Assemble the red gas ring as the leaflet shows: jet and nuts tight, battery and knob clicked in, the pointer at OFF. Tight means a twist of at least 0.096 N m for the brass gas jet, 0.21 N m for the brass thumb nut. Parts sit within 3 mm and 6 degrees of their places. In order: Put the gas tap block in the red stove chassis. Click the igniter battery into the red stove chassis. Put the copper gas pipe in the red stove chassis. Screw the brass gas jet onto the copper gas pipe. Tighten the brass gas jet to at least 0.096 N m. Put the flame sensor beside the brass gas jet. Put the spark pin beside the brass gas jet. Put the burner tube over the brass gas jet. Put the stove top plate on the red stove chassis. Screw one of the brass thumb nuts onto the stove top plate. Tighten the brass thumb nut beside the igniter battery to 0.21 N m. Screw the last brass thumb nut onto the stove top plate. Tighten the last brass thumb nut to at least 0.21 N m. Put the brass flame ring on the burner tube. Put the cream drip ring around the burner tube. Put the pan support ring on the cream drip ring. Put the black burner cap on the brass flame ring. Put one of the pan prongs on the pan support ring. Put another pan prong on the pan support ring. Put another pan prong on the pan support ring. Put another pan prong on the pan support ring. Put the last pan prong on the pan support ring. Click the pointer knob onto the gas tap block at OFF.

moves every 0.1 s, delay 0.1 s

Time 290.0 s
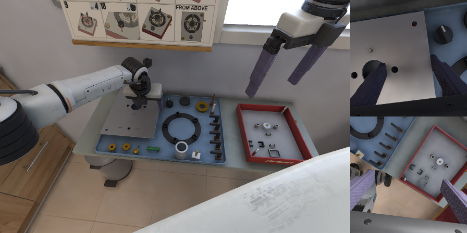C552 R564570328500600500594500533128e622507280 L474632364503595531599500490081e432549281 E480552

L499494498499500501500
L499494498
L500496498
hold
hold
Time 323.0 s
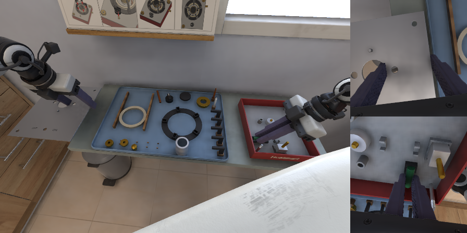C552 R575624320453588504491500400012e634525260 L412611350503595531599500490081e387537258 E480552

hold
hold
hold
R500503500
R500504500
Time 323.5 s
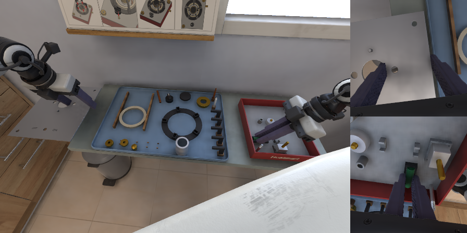C552 R575625320453588504491500400012e634525260 L412611350503595531599500490081e387537258 E480552

R500505500
hold
R500505499
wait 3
R500506499
R500507499
R500508499
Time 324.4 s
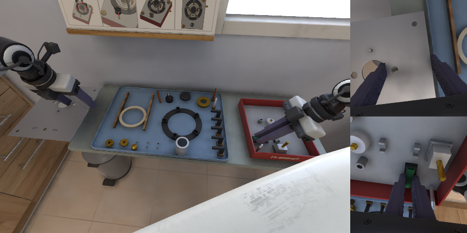C552 R575625321453588504491500400012e634525261 L412611350503595531599500490081e387537259 E480552

hold
hold
R500506499
R500504499
R500503499
R500501499
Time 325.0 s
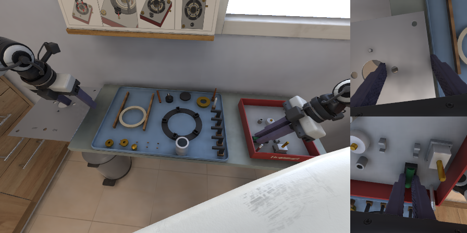C552 R575625320453588504491500400012e634525260 L412611350503595531599500490081e387537258 E480552

R500500499
R500498499
hold
hold
hold
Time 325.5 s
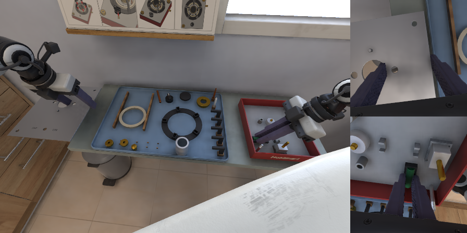C552 R575625320454589504491500400012e634525260 L412611350503595531599500490081e387537258 E480552

hold
R500497500
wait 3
R500499499
R500501499
hold
R500502499
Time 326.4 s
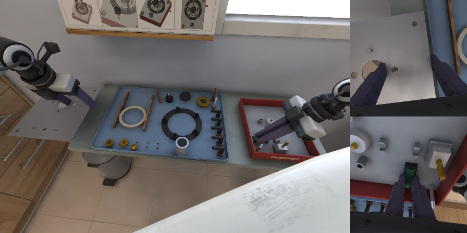C552 R575625320454589504491500400012e634525260 L412611350503595531599500490081e387537258 E480552

hold
hold
R500502499500500500514
R500502499500500500504
hold
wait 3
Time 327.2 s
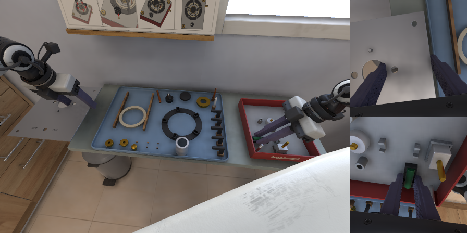C552 R575625320454588504491500400021e634525260 L412611350503595531599500490081e387537258 E480552

R500500499500500500495
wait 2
R501497499
R501494499
R501491501
R501492501
R501492500
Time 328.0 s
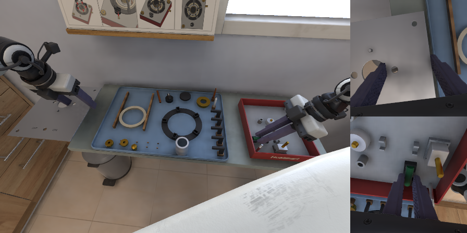C552 R576623320454589504491500400016e634524259 L412611350503595531599500490081e387537258 E480552

R501491500500499500500
R502483500500497498500
R503474499500495495500
R503469499499495493500e501498493
R501471499499494493500
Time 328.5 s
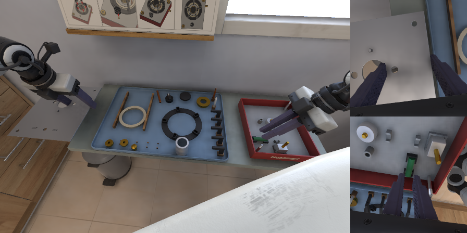C552 R576615320457590502495500400016e634522256 L412611350503595531599500490081e387537258 E480552

R490482503501490493500
R477494507502486492500
R472500509503485492500
R472500508503485492500
R472499507503485492500
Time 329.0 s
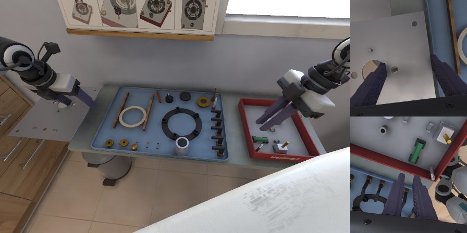C552 R567607323472596497518502402016e632530269 L412612350503595531599500490081e387537258 E480552

R472499509503485492500
R472499509503485492500
R472499509503486493500
R473499509503485493500
R473499509503485492500
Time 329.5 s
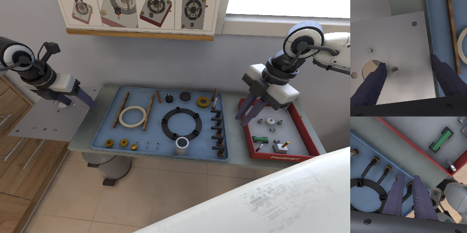C552 R553606327486599496543503410016e625542286 L412611350503595531599500490081e387537258 E480552

R472499509504485492500
R472498510504485492500
R474499511505485494500
R476501513506485496500
R477502513506486497500
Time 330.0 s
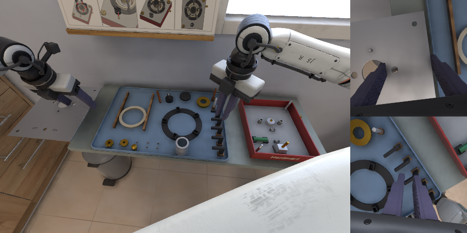C552 R537606333502600503569501428016e604553307 L412611350503595531599500490081e387537258 E480552

R476502513507486498500
R476502514507485498500
R476502514507485498500
R476502514507485498500
R476502514507485497500
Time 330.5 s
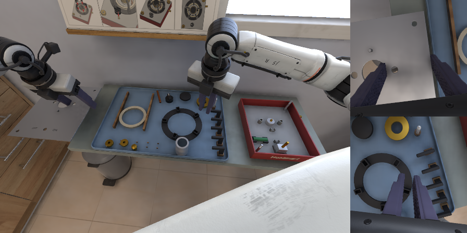C552 R525607340504599514585504448016e594555313 L412611350503595531599500490081e387537258 E480552

R475501514507485497500
R475502514507485498500
R475502513507485498500
R475501513507485498500
R475501513507486498500
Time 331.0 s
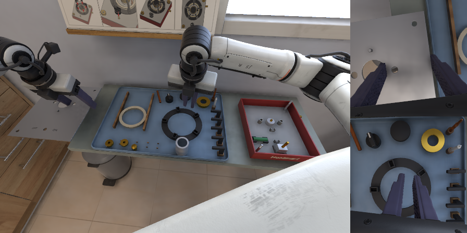C552 R510608349503596529597504478016e581555318 L412611350503595531599500490081e387537258 E480552

R475501514507486498500
R475501514507485497500
R475502514506486497500
R480505516505489499500
R485508517504493501500
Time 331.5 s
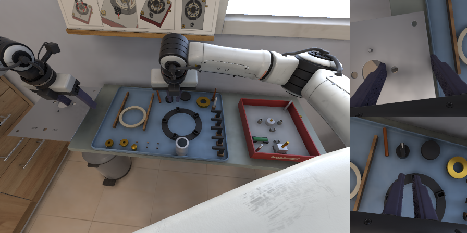C552 R497609357499592540600500504016e572555321 L412611350503595531599500490081e387537258 E480552

R487509518503495501500
R487510517503496501500
R487510517503496501500
R487509517503496501500
R487509518503495501500
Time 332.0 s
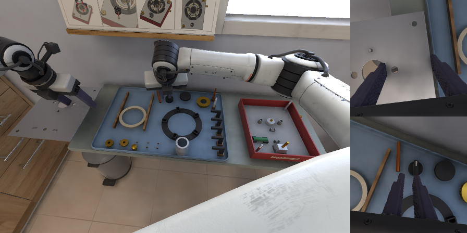C552 R489614367494589545599500513016e567556321 L412611350503595531599500490081e387537258 E480552

R487510518503495501500
R487509517503496500500
R488508516503496500500
R492505510502497501500
hold
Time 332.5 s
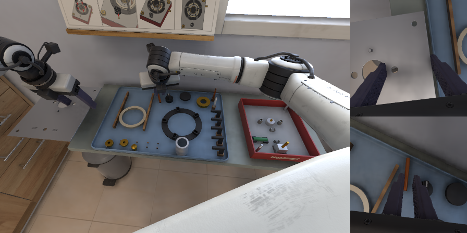C552 R483620376490587548598500521016e561558321 L412611350503595531599500490081e387537258 E480552

hold
hold
R499505504
R499510507
R499513508
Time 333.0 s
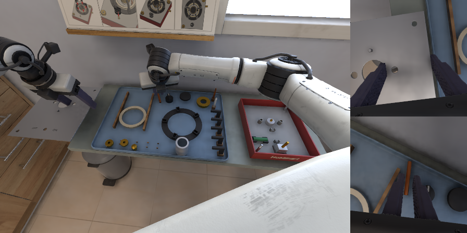C552 R482621377489587549598500522016e561559321 L412611350503595531599500490081e387537258 E480552

R499512508
R499510506
R499507504
R500506503
R500505503
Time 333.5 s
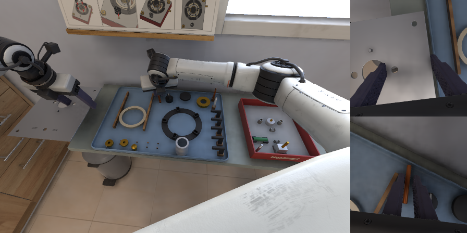C552 R482626381489587549598500522016e559560320 L412611350503595531599500490081e387537258 E480552

R500503502
hold
hold
R500500500500500500484
hold
hold
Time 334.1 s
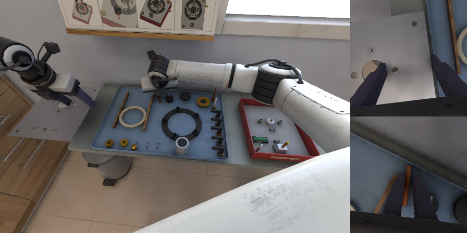C552 R481628382489587549598500522016e558561320 L412611350503595531599500490081e387537258 E480552

hold
hold
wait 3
R500497499
R500495498
R500493498
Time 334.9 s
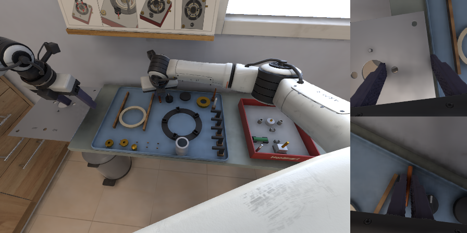C552 R481627381489587549598500522009e558560320 L412611350503595531599500490081e387537258 E480552

R501494499
R501494499
R501494497
R503489492
R506485487
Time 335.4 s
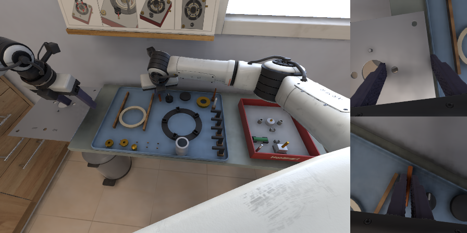C552 R482623379489587549598500522009e560559321 L412611350503595531599500490081e387537258 E480552

R507483485
R507483485
R507483485
R510484484
R524488482500502500500
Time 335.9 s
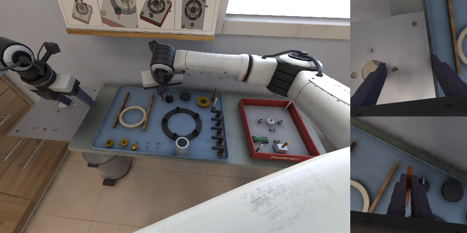C552 R486615372489586549598500522009e566556321 L412611350503595531599500490081e387537258 E480552

R538492479500505500500
R545494477499505500500
R547494477499505499500
R547494478499505499500
R547494479500506500500
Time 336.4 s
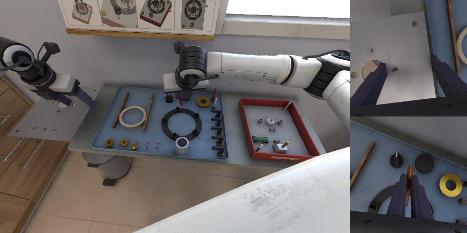C552 R510610359493586550599500514009e589553316 L412611350503595531599500490081e387537258 E480552

R547494479500506500500
R548494479499505499500
R549496483499505499500
R550499487499505500500
R550501489499504500500
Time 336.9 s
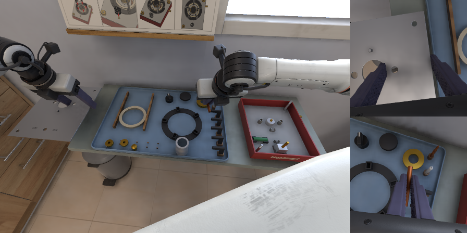C552 R533607349497586550600500505009e607549306 L412611350503595531599500490081e387537258 E480552

R550501489500504499500
R549502489500504499500
R549502489500504500500
R550502489500505500500
R550502489499505500500
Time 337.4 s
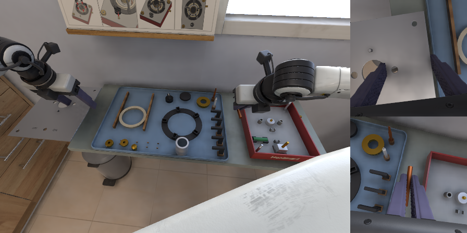C552 R563608343502586550600500496009e629537278 L412611350503595531599500490081e387537258 E480552

R550502489499504500500
R547502488500504500500
R536503487
R524506486e503488472
R518508485
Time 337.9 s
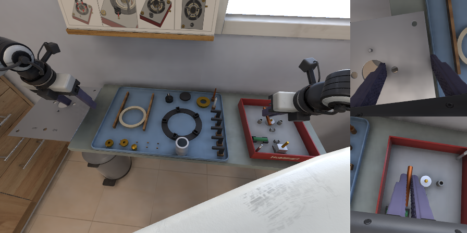C552 R584609337504587550600500491009e634527258 L412611350503595531599500490081e387537258 E480552

R517508485
R518508485
R517508486
R510509490
R503510494
